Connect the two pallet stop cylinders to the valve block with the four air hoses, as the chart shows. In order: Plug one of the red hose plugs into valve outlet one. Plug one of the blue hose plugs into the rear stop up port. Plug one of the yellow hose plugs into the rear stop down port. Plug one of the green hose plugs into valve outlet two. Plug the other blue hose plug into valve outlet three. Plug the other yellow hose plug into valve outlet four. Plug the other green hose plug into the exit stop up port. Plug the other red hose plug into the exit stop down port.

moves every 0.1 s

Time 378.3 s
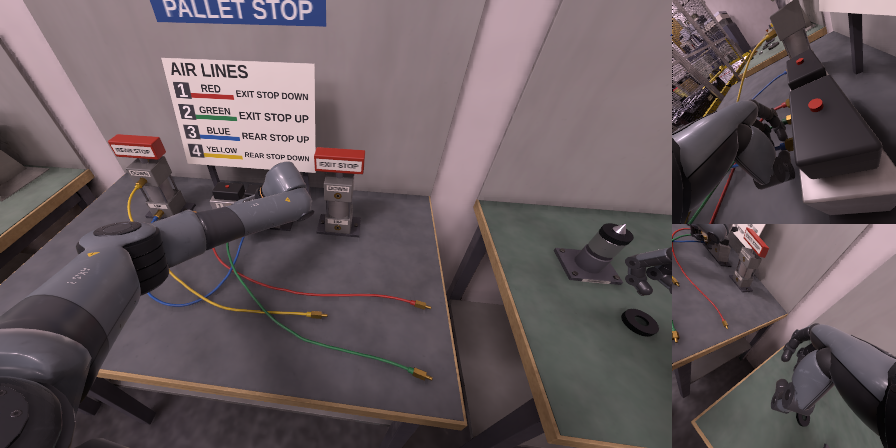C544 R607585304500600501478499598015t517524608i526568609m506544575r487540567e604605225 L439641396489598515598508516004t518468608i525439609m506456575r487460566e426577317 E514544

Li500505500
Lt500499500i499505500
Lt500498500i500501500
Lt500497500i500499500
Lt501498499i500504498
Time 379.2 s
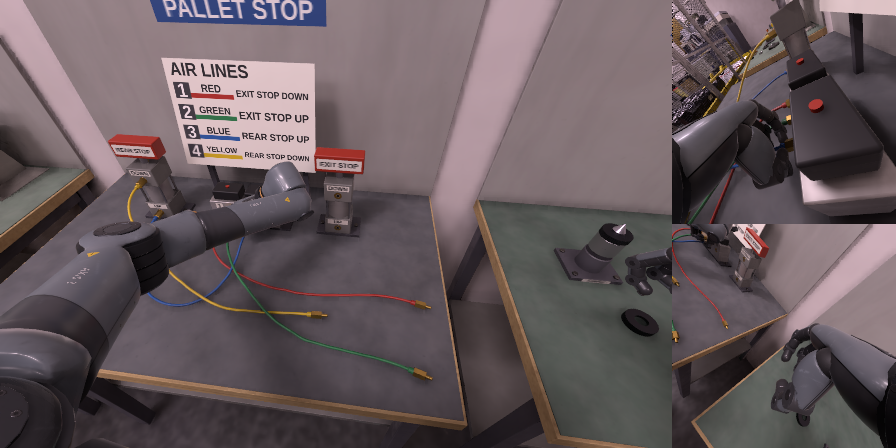C544 R607585304500600501478499598015t517524608i526568609m506544575r487540567e604605225 L439641396489598515598508516000t517465606i525444609m506456572r487460564e427577317 E514544

L502500501t503487495m500500497r500500497
L501500502m500500497
L501500503t503487494m500500497r500500497
L502500504
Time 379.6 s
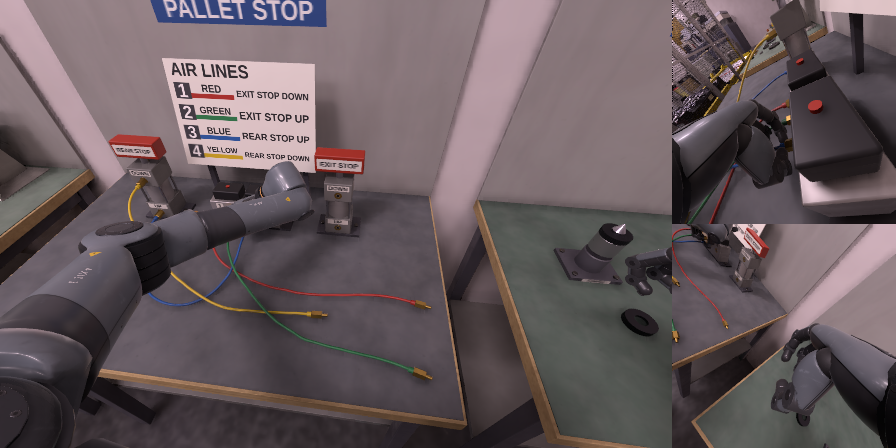C544 R607585304500600501478499598015t517524608i526568609m506544575r487540567e604605225 L438641397489598515598508517000t517464606i525444609m506456569r487460561e427577318 E514544

L502500505i499516490m500500497r500500497
L503500506
L503499506m500500497r500499498
L503500507
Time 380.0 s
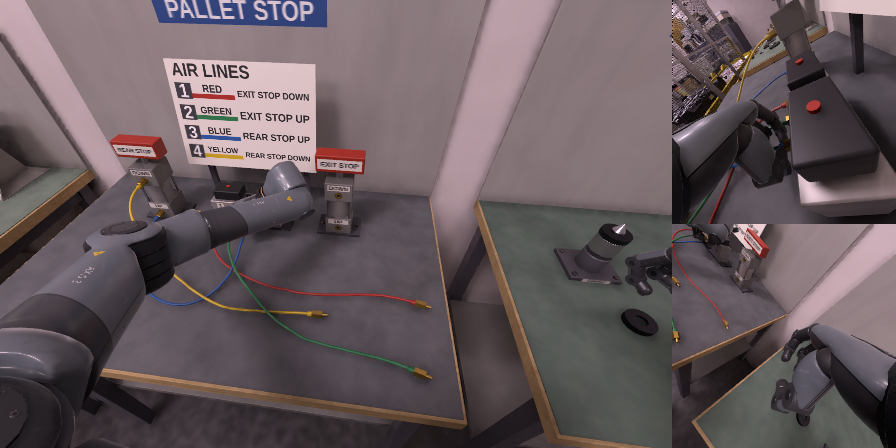C544 R607584304500600501478499598015t517524608i526568609m506544575r487540567e604605226 L439641397489598515598508517000t516463606i525444610m506456566r487460558e429577319 E514544

R501501502 L504500508
L505500509m500499499r500499499
R501501502 L505500509
L505500510
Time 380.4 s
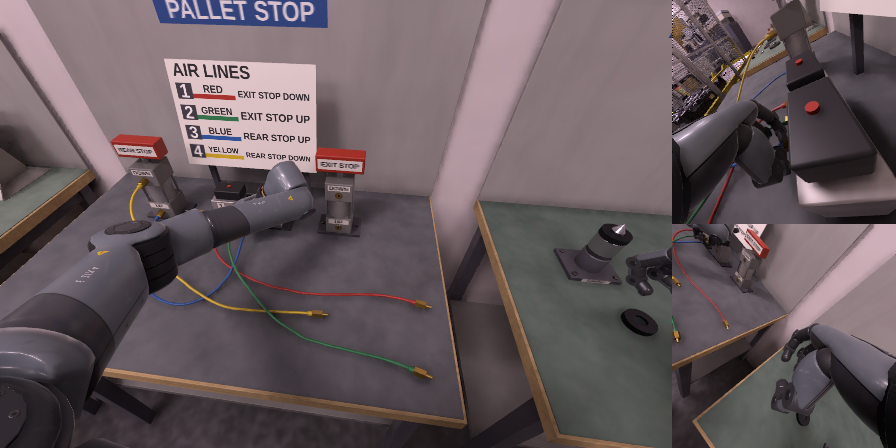C544 R607584304500600501478499598015t517524608i526568609m506544575r487540567e604605226 L439641398489598515598508517000t516463606i525444610m506455564r487458557e430578319 E514544

hold
hold
hold
hold
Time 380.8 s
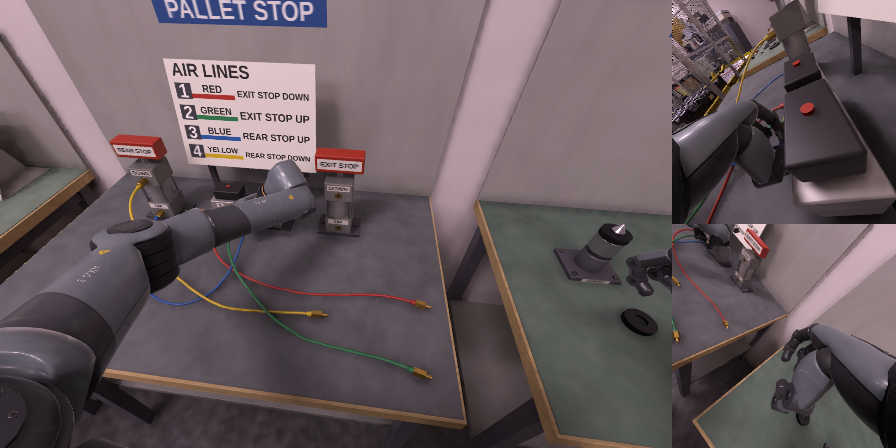C544 R607584304500600501478499598015t517524608i526568609m506544575r487540567e604605226 L439641399489598515598508517000t516463606i525444610m506455564r487458557e430577319 E514544

hold
R501502504 L504501507
hold
hold
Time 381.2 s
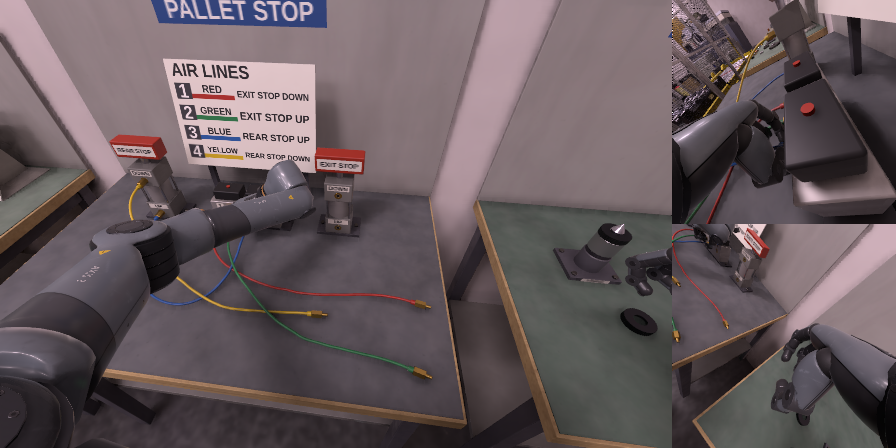C544 R607584304500600501478499598015t517524608i526568609m506544575r487540567e604605226 L439641399489598515598508517000t516463606i525444610m506455564r487458557e430577319 E514544

L503501505t504490495i499515491r500499500
L502501503t503492497i499513493
L502502501t502493498i499511494
L502502500t502494498i499510494
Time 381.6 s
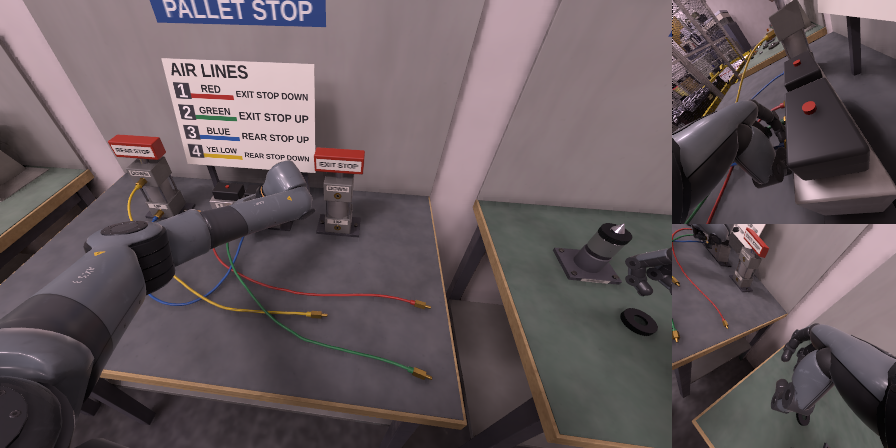C544 R607585304500600501478499598015t517524608i526568609m506544575r487540567e604605225 L439641398489598516598508517000t516463606i525444610m506455564r486457557e429577318 E514544

L501501499t502495498i499509495
R500500501 L500501498
R500500501 Lt501496498i499508496
Lt501497499i500506497
Lt500499500i500502499
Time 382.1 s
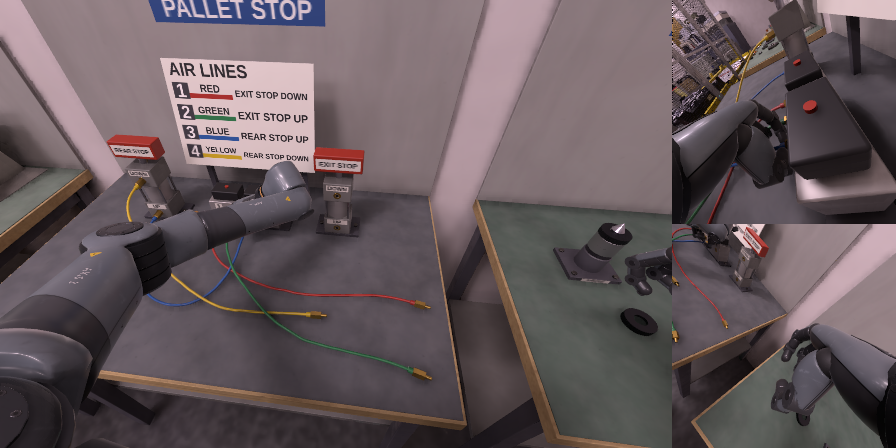C544 R607585304500600501478499598015t517524608i526568609m506544575r487540567e604605225 L438641397489598515598508516000t517464607i525444610m506455564r486457557e427577317 E514544

L501501498t500501500i500499500
Li500498500
L501501498t500502500i500498500
L501500498t500502500i500498500
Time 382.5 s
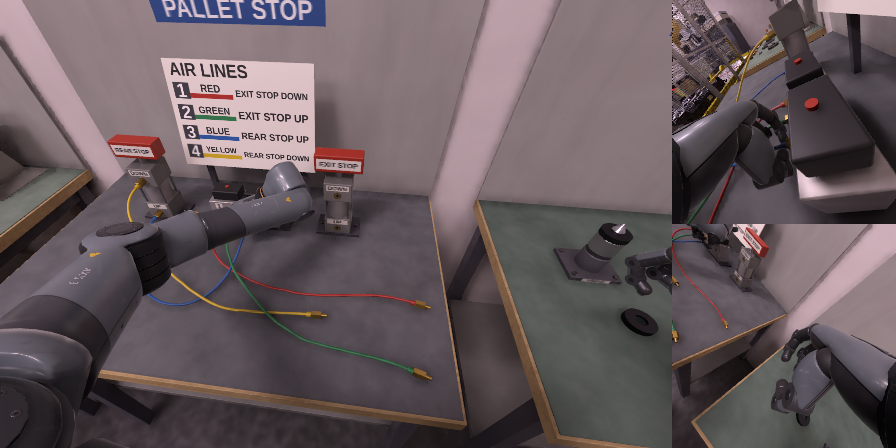C544 R607585304500600501478499598015t517524608i526568609m506544575r487540567e604605225 L439641396489598515598508516001t517465607i525441610m506455564r486457557e427577317 E514544

Lt500506500i501494499m500500502r500501502
L500499500t500508501i501491498m500501505r500501505
L501499501t500506501i501493499m500500506r500501505
Li500497500m500500506r500501505
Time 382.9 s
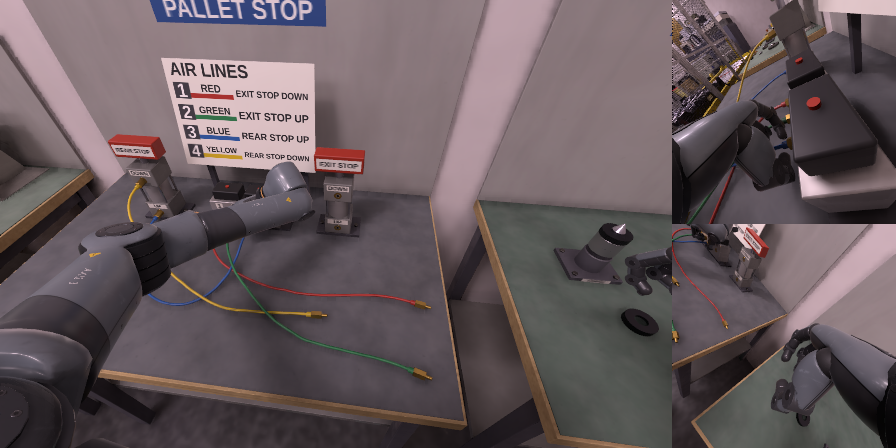C544 R607585304500600501478499598015t517524608i526568609m506544575r487540567e604605225 L439641396489598515598508516011t517472607i526433609m506456568r487458561e427578317 E514544

Lm500500506r500501505
R500500499 Li500501500m500501505r500501504
L500499499r500501503
L500497498
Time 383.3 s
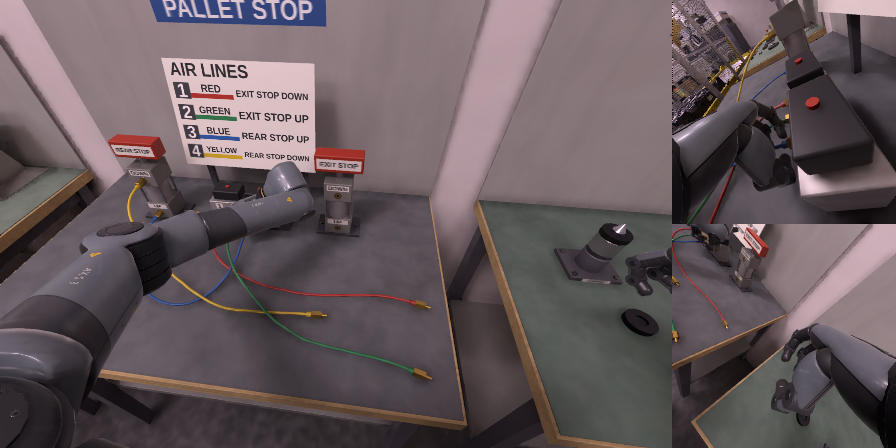C544 R607585304500600501478499598015t517524608i526568609m506544575r487540567e604605225 L439641396489598515598508516012t517473608i526433609m506456574r487460566e427577317 E514544

L500493496500501500500r500500501
L499490494500502500500
L499488491500502500500
L499487489500503500500
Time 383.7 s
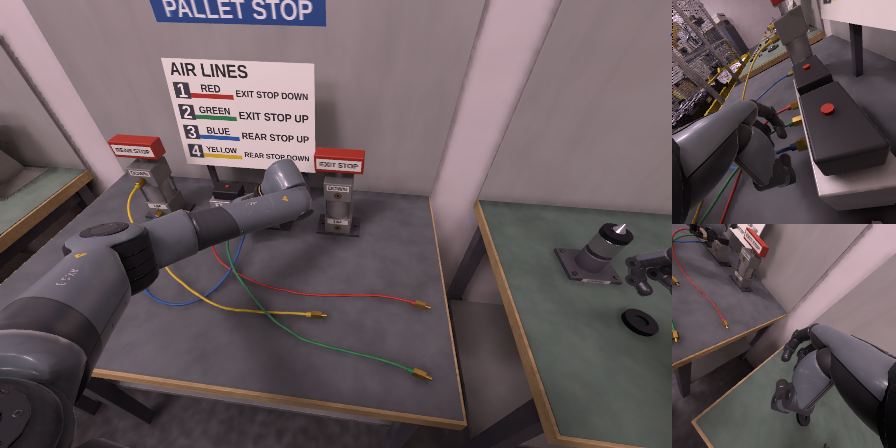C544 R607585304499600501478499598015t517524608i526568609m506544575r487540567e604605225 L439637394490598516599508514012t517473608i526433609m506457574r487460567e422576316 E514544

L500488486500505500500e479492493
L501490484499508499500t500501500
L503491480499510498500
L506491477499511497500i500499500
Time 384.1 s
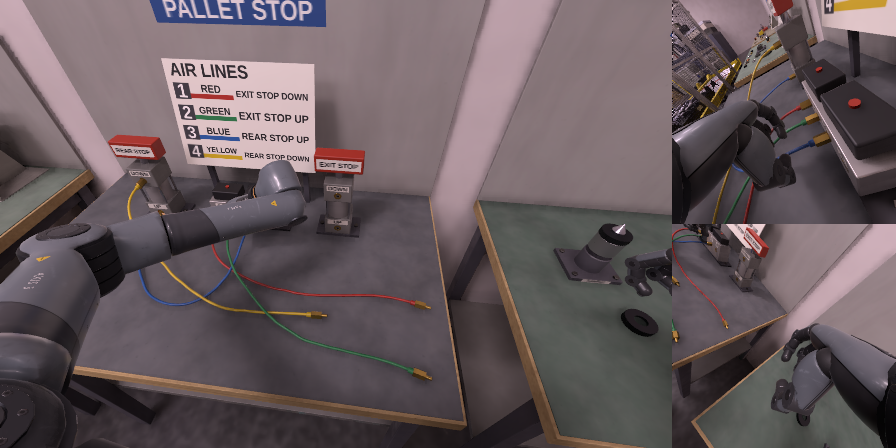C544 R607585304499600501478499598015t517524608i526568609m506544575r487540567e604605225 L440632386493598516600507502012t517474608i526433609m506457574r487460567e412574312 E514544

L510491474498513496500
L513493472498514496500t500501500
L515496473498515497500
L516498475499515497500
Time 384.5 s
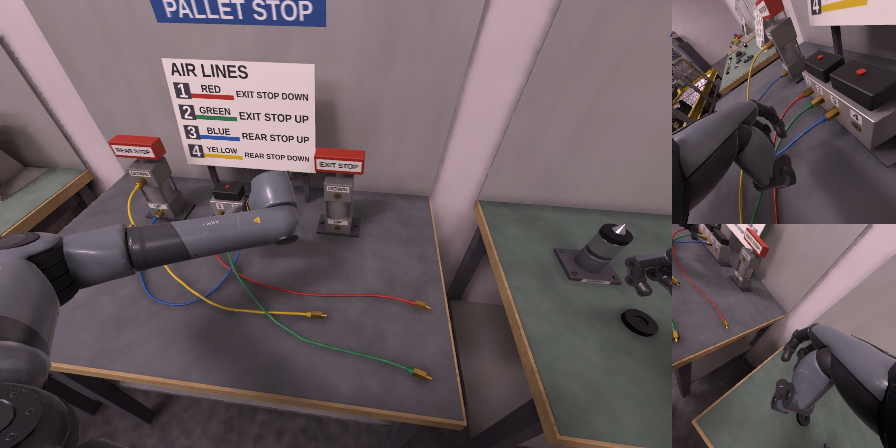C544 R607585304499600501478499598015t517524608i526568609m506544575r487540567e604605225 L445629375502599515598501481013t517475608i526433609m506457574r487460567e402571306 E514544

L515499478499516498500
L514499480500516499500
L514501481500516499500e489492492
L515502481500516499500
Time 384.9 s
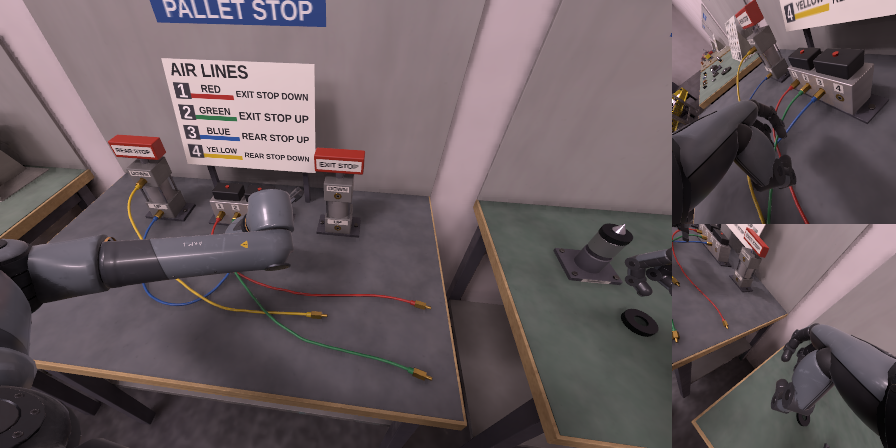C544 R607585304499600501478499598015t517524608i526568609m506544575r487540567e604605225 L451629366507599514590499457014t517475608i526433609m506457574r487460567e397569301 E514544

L516502481500516499500
L516503482501516499500
L516503483501516499500
L516503484500515499500
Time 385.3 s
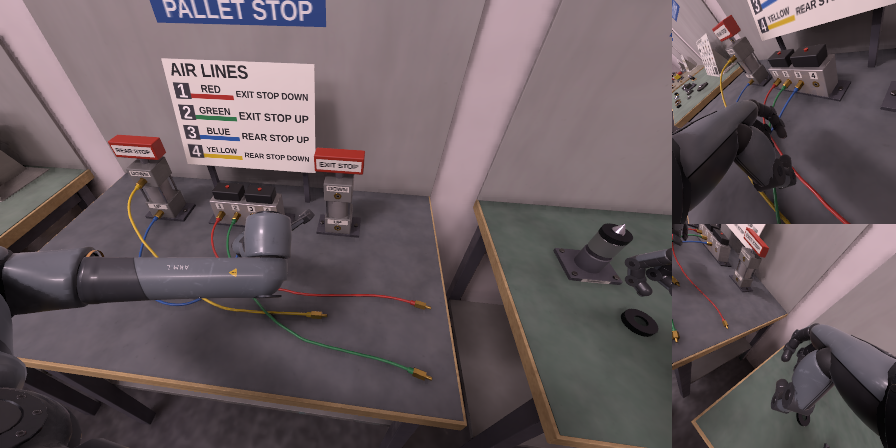C544 R607585304499600501478499598015t517524608i526568609m506544575r487540567e604605225 L458630358511598513577499437014t517475608i526433609m506457574r487460567e393568298 E514544

L516504484500516499500
L516505484501516499500
L517506483501516499500
L518506481501516499500e497499497
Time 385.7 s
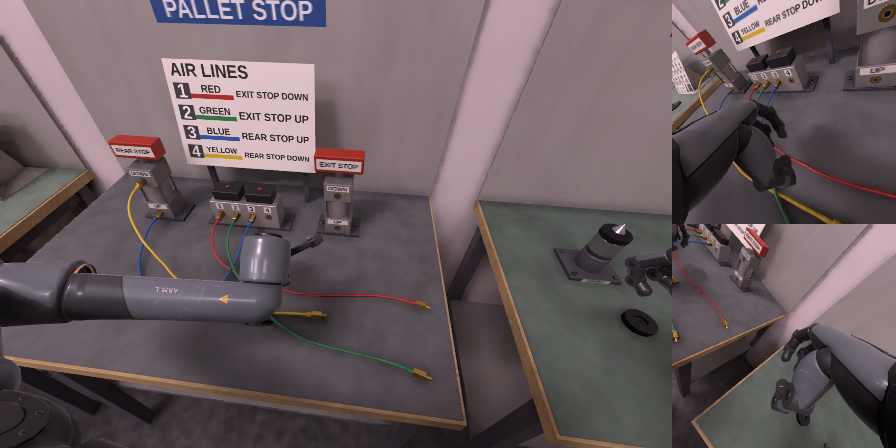C544 R607585304499600501478499598015t517524608i526568609m506544575r487540567e604605225 L465632351515598510560499420014t517475608i526433609m506457574r487460567e391568296 E514544

L518505482501515499500
L518506483500515500500
L517509483500514500500
L516511484500512499500
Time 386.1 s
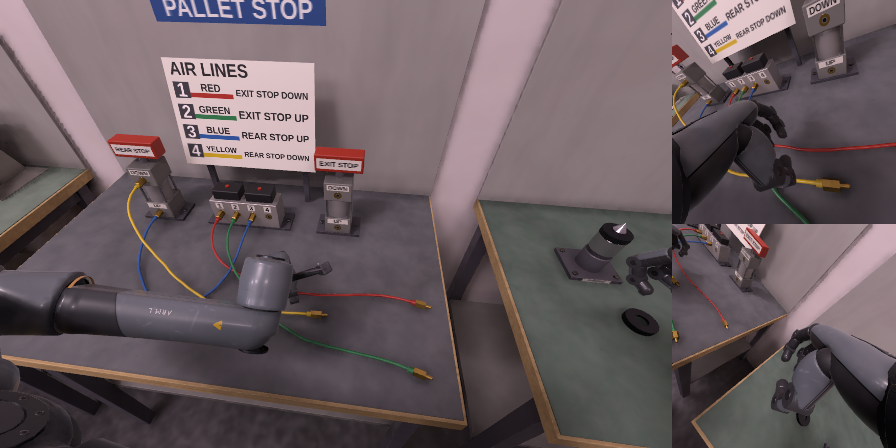C544 R607584304499600501478499598015t517524608i526568609m506544575r487540567e604605225 L473635344517598508540500408014t517475608i526433609m506457574r487460567e391568295 E514544

L515513486499511499500
L513515487499510499500
L512514490499508499500
L511513491499507500500
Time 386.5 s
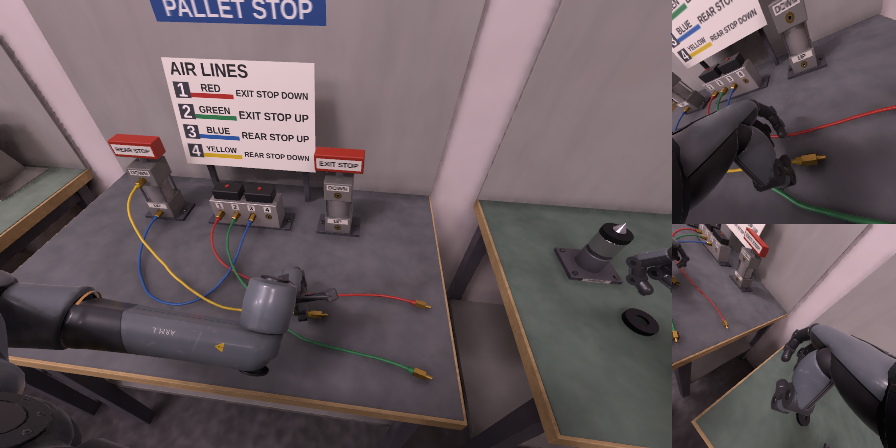C544 R607584304500600501478499598015t517524608i526568609m506544575r487540567e604605225 L479641338519598504526498403014t517475608i526433609m506457574r487460567e392572295 E514544

L510511493500506500500e505505502
L508509494500504500500
L504505497500502500500
R500500500 L502503498499502499500
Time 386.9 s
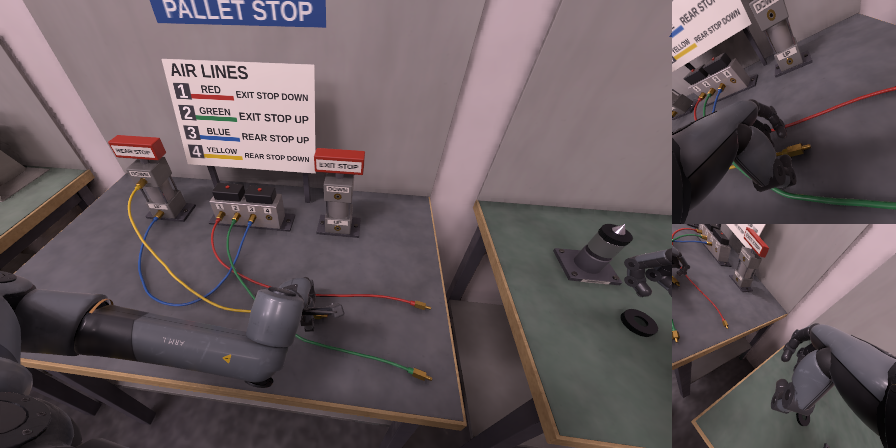C544 R607585304500600501478499598015t517524608i526568609m506544575r487540567e604605225 L483645336519598502519498402014t517475608i526433609m506457574r487460567e394575295 E514544

hold
L500500500500500500500
hold
hold
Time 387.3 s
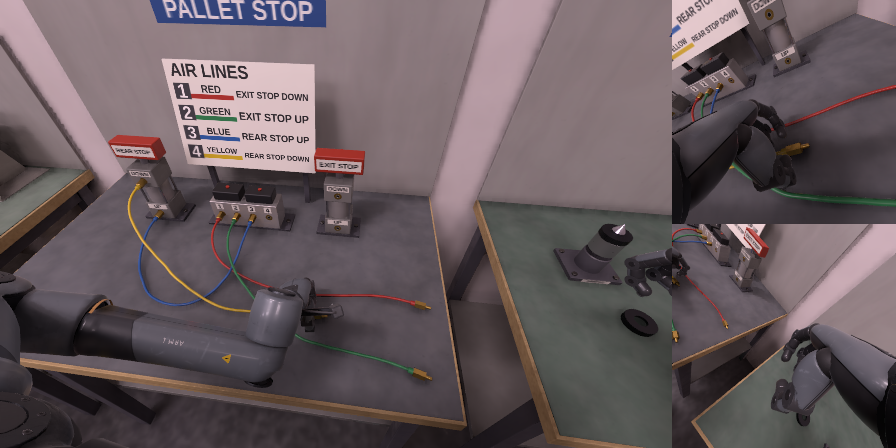C544 R607585304500600501478499598015t517524608i526568609m506544575r487540567e604605225 L483646336519598502518498402014t517475608i526433609m506457574r487460567e394575295 E514544

L500500500
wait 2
L500502500
L500504499
L501508499500499500500
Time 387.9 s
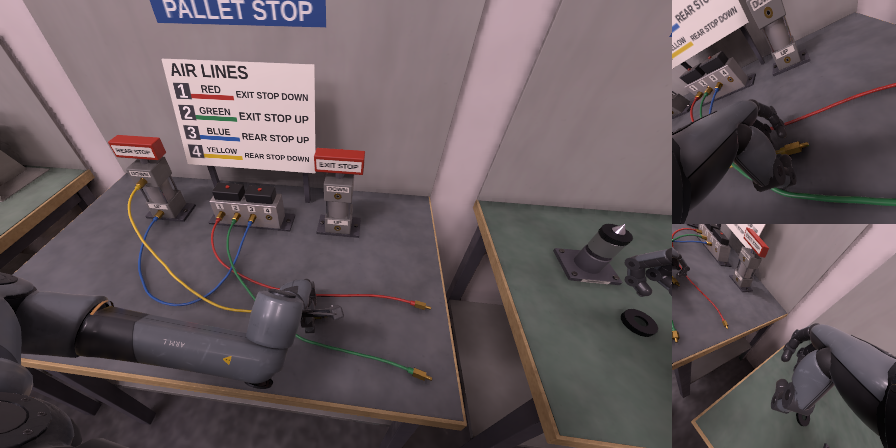C544 R607585304500600501478499598015t517524608i526568609m506544575r487540567e604605225 L483647336520598502518498402014t517475608i526433609m506457574r487460567e394576295 E514544

L501511500
L500511500
L500510500
L501507500
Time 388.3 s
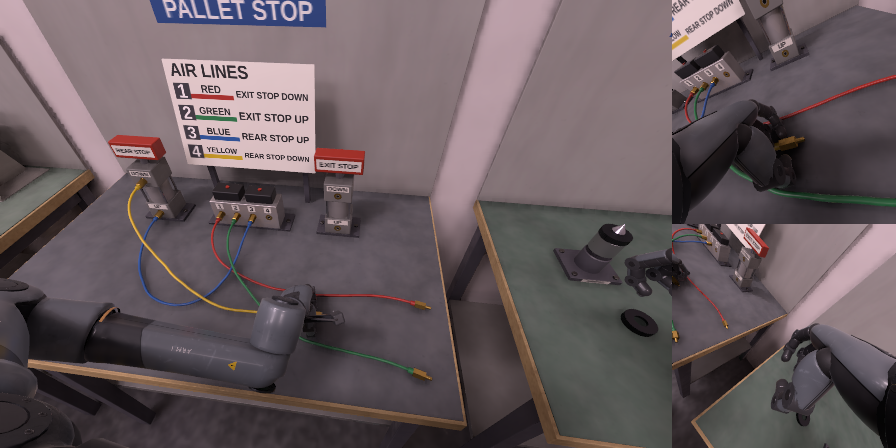C544 R607585304500600501478499598015t517524608i526568609m506544575r487540567e604605225 L483652336520598502519498402014t517475607i526433609m506457574r487460567e395579295 E514544

L500505500
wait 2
Lt501500500
Lt501500501
Lt501498501i500502501
Lt500496501i500504501
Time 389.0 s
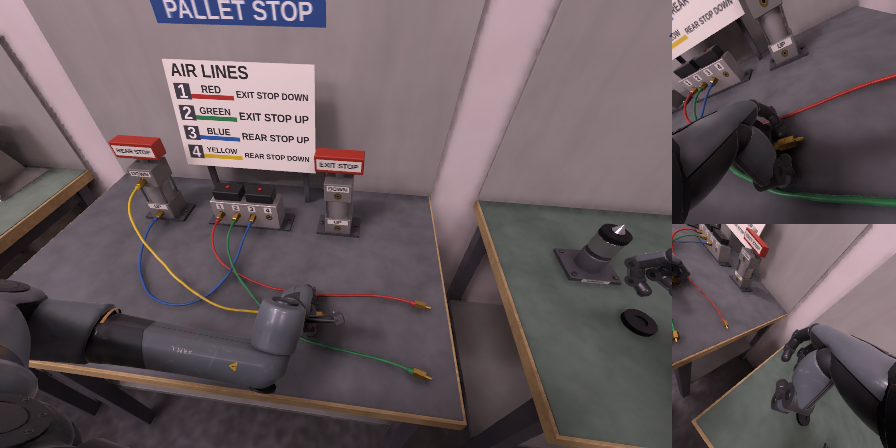C544 R607585304500600501478499598015t517524608i526568609m506544575r487540567e604605225 L483652336520598502519498402013t517474607i526433608m506457574r487460567e395579295 E514544

hold
Li500505500
Lt500498500i500505500
Lt500498500i500505500
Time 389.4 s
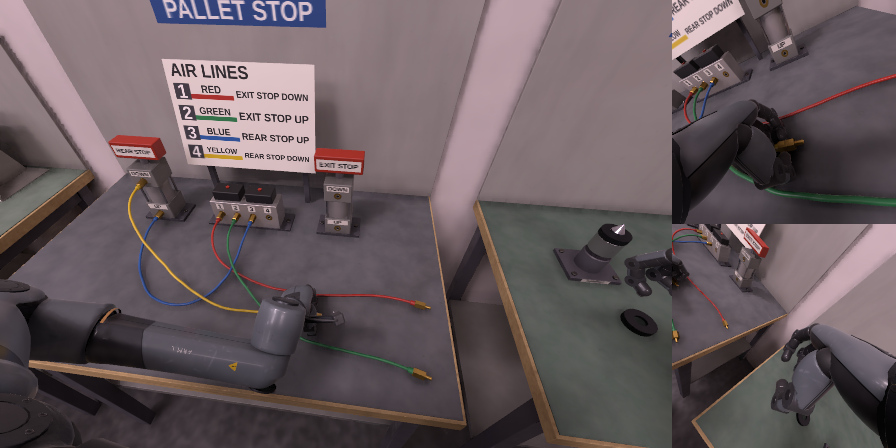C544 R607585304499600501478499598015t517524608i526568609m506544575r487540567e604605225 L483652336520598502519498402007t518471607i525439609m506457574r487460567e395579295 E514544

Lt500498500i500502500
Lt500501500i500501499
Lt500497499i500503498m500500498r500500498
Lt501494498i500506497m500500497r500500497
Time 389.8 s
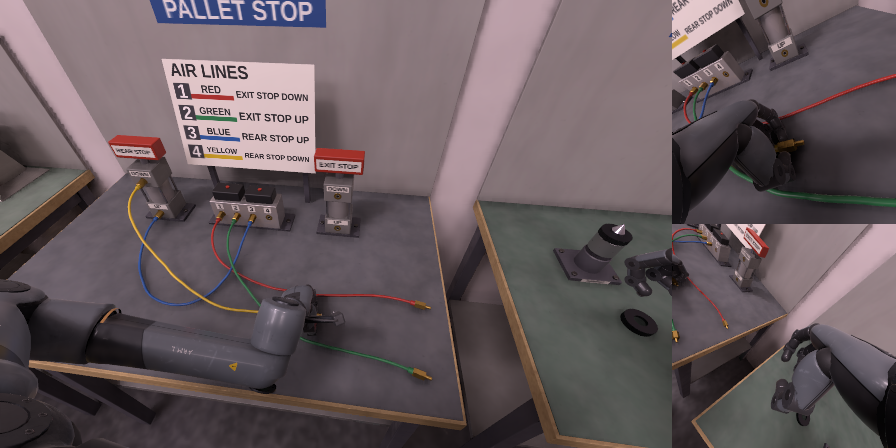C544 R607585304499600501478499598015t517524608i526568609m506544575r487540567e604605225 L483652336520598502519498402006t518471606i525440608m506457574r487460566e395579295 E514544

Lt501489496i499510494
Lt501487495i499511494m500500497r500500497
Lt502486495i499512494m500500497r500500497
Lt502486495i499511496m500500497
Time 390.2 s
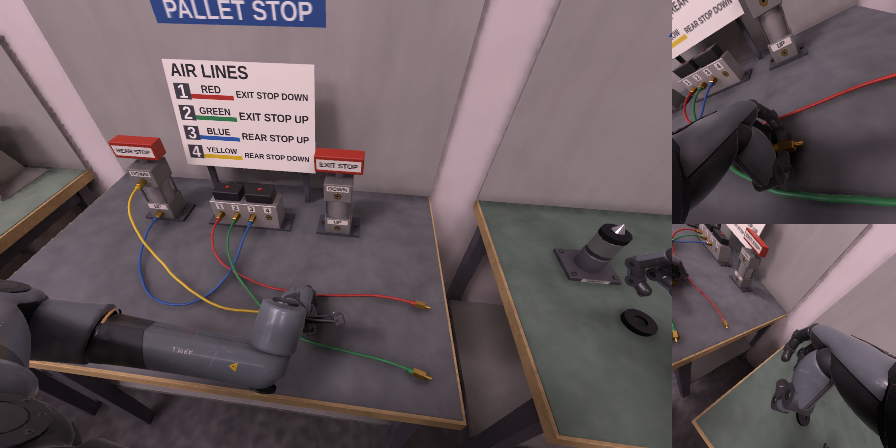C544 R607585304499600501478499598015t517524608i526568609m506544575r487540567e604605225 L484652336520598502519498402003t517469606i525443606m506456570r487460562e395579295 E514544

Lm500500497r500500497
Li499511495m500500497
Lm500500497r500500497
hold
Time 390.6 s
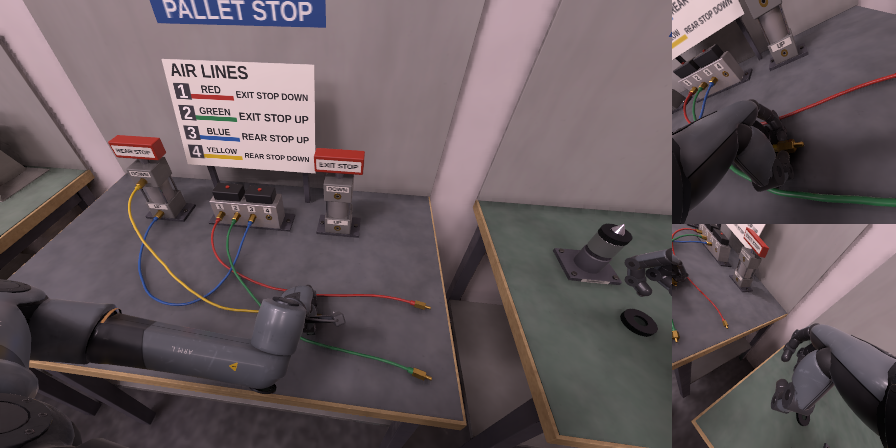C544 R607585304500600501478499598015t517524608i526568609m506544575r487540567e604605225 L484652336520598502519498402002t516469606i525443607m506456566r487460559e395579295 E514544

Lm500500497r500499498
hold
L498502500
L498500500m500499499r500499499
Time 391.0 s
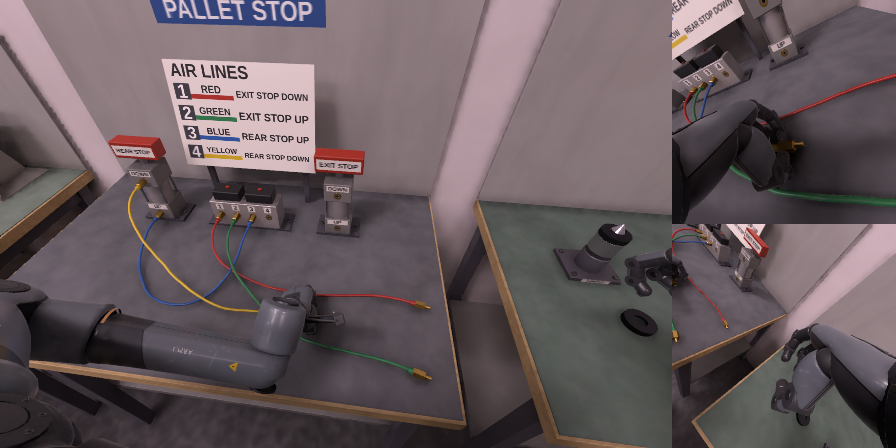C544 R607585304499600501478499598015t517524608i526568609m506544575r487540567e604605225 L483652336520598502519498402002t516469606i525443607m506456564r487459557e395579295 E514544

L497499500
L498497500t503488495i499510495r500499499
L500495500t503492497i499506498r500499499
L500493500t503494498i499504499
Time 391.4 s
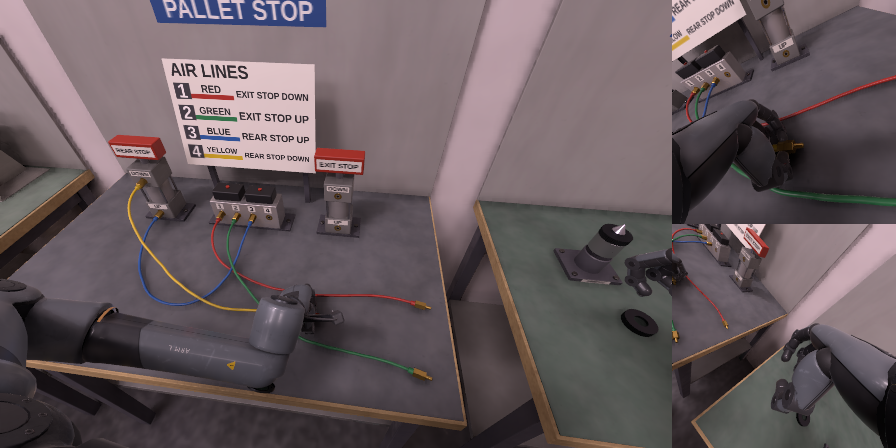C544 R607585304500600501478499598015t517524608i526568609m506544575r487540567e604605225 L483651336520598502519498402003t516469607i525443608m506455563r486457556e395578294 E514544

L499493500
L499495501
L499497502500499500500
L499496503500498501500
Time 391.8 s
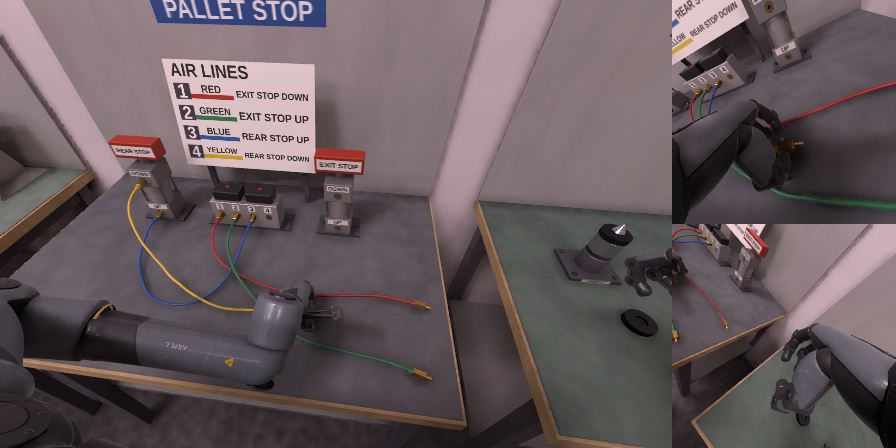C544 R607585304500600501478499598015t517524608i526568609m506544575r487540567e604605225 L482648336519598502520498402004t516469608i525443609m506455563r486457556e394577294 E514544

L498495504500497502500
L497493506500497502500e502495505
L495491508501496502500
L494491509501495503500
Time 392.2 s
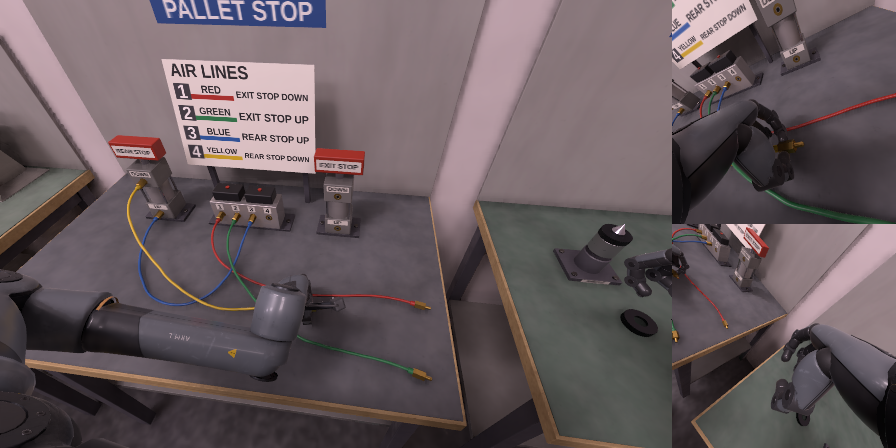C544 R607585304500600501478499598015t517524608i526568609m506544575r487540567e604605224 L480645339516599504526499403004t517469608i525443609m506455563r486457556e395576296 E514544

L494491509500495503500
L493491510500494503500
L491493511500492502500
L491493513500491501500
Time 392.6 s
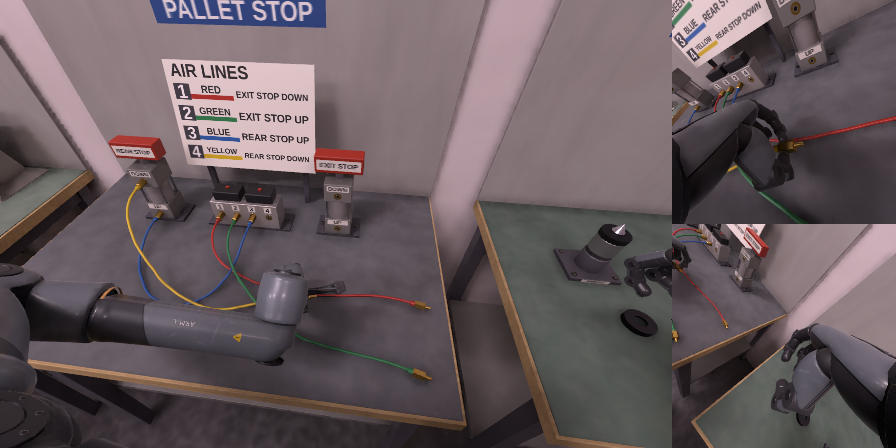C544 R607585304500600501478499598015t517524608i526568609m506544575r487540567e604605224 L477642344512599505536500407004t517469608i525443609m506455563r486457556e396575298 E514544

L490493514500490500500
L489494514499488500500
L489494514499487500500
L489495515500487500500e504498506
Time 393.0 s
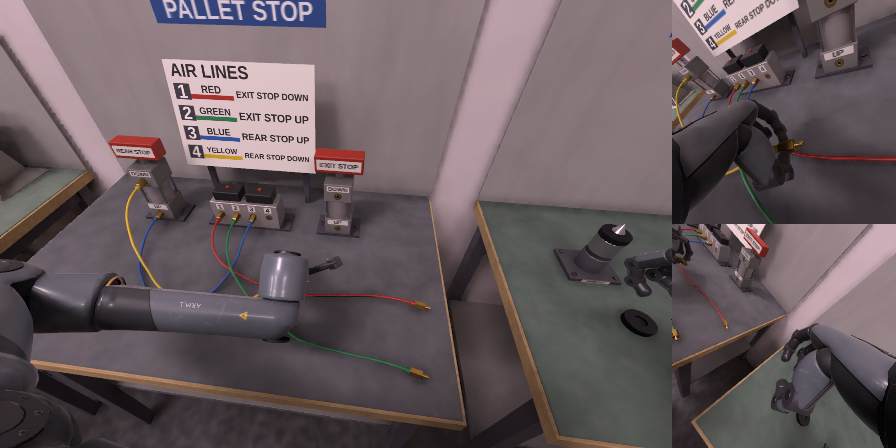C544 R607585304500600501478499598015t517524608i526568609m506544575r487540567e604605224 L473639350512599506552499415004t517469608i525443609m506455563r486457556e397575299 E514544

L488496516500487500500
L488496517499487500500
L489496516499487500500
L489496514500487501500t503493496
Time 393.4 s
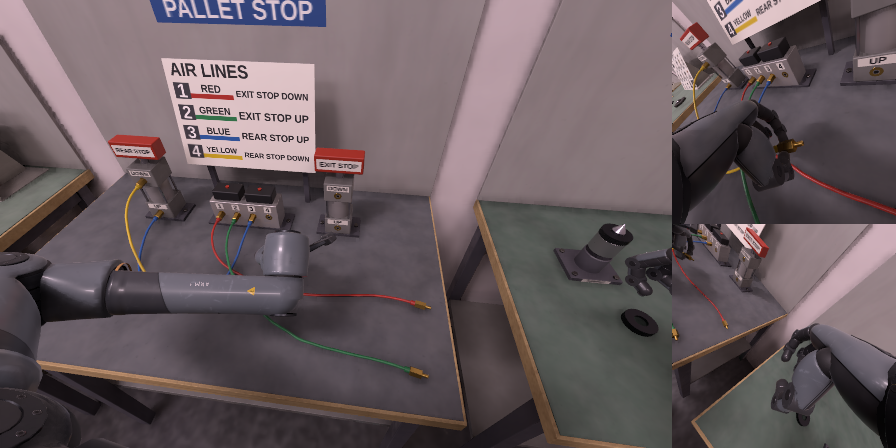C544 R607585304500600501478499598015t517524608i526568609m506544575r487540567e604605225 L467637356511599507568498427004t517469608i525443609m506455563r486457556e398574301 E514544

L489497513500487501500
L490497513499487500500
L490498513499487500500
L490498514500487500500
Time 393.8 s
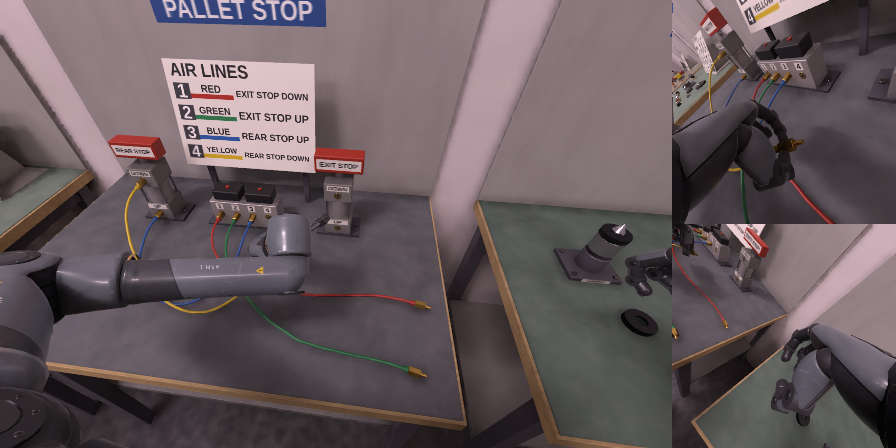C544 R607585304500600501478499598015t517524608i526568609m506544575r487540567e604605225 L463636362509599508581498442004t518469607i525443609m506455563r486457556e401576303 E514544

L491499514500487500500
L490500514500487500500e507501506
L490501512500487500500
L490501512500487500500
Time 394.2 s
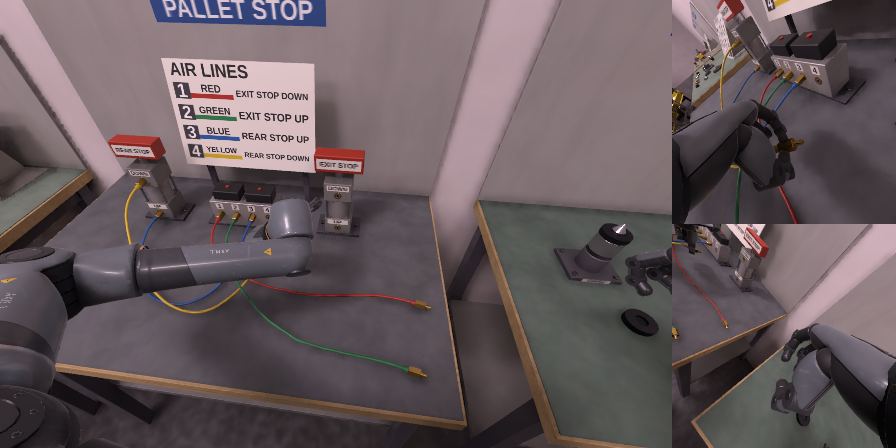C544 R607585304500600501478499598015t517524608i526568609m506544575r487540567e604605225 L459636367507599510591497460004t518469607i525443609m506455563r486457556e404577305 E514544

L491501512500487500500
L492501513500486500500
L492501513500486500500
L492502513500487499500
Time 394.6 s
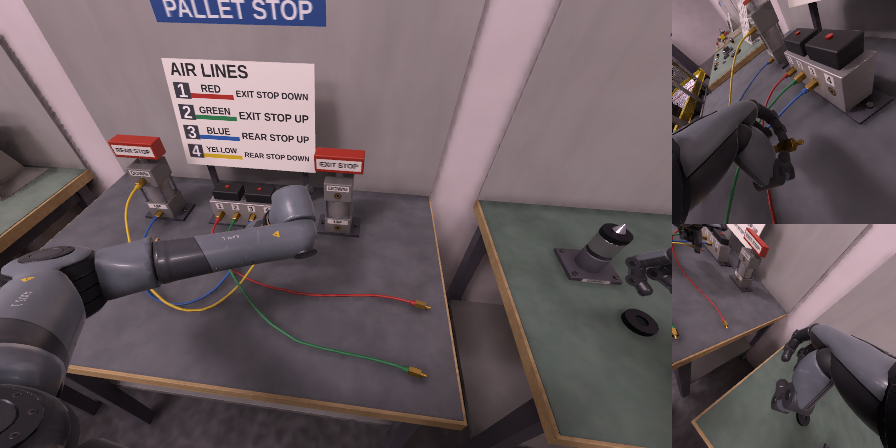C544 R607585304500600501478499598015t517524608i526568609m506544575r487540567e604605225 L456637373506599511598496480004t518469607i525443609m506455563r486457556e409579307 E514544

L491502513500487500500
L491502514500487500500t501493498
L493501516500488500500e513499508
L494501516500489500500t501492497
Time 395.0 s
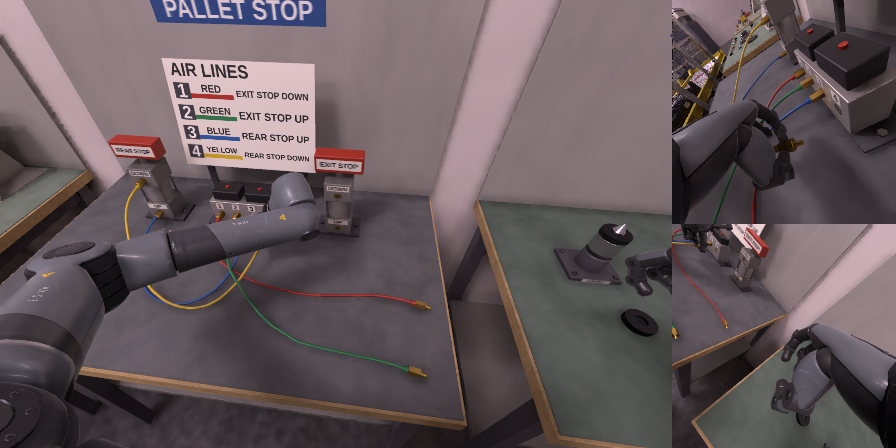C544 R607585304500600501478499598015t517524608i526568609m506544575r487540567e604605225 L453638380504599512600496499004t517469607i525443609m506455563r486457556e414580310 E514544

L495502515500490500500t502491496i500507497
L495502514501490500500t502493497i500505498
L495501514501491500500t502492497i499506497
L496503514501493501500t502494497i500505497
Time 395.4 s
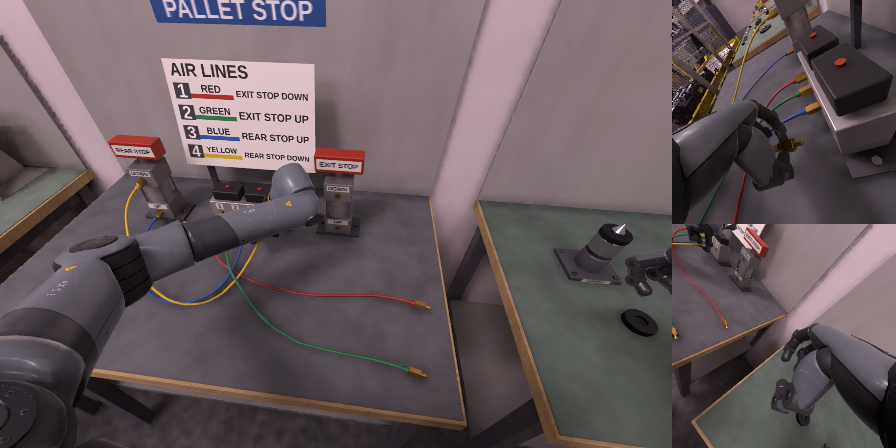C544 R607585304500600501478499598015t517524608i526568609m506544575r487540567e604605225 L450639386502599512599496513003t517469607i525443609m506455563r486457556e420580313 E514544

L498503513501494501500
L498502511501494500500
L498502509501495500500
L499501507501496501500
